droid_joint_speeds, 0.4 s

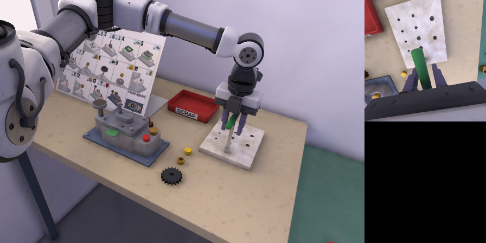R joints -24 102 98 103 81 79 -77, 695 -227 111, 2 -1 -100, 0 -100 1, 34. Torso joints 660. Base. Camera 124 -336 517, 74 34 -58, 46 -88 7

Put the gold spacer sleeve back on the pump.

[0.00, 0.09, -0.11, -0.04, -0.13, 0.12, 0.04, 0.69, 0.000, 0.000, 0.000, 0.000]
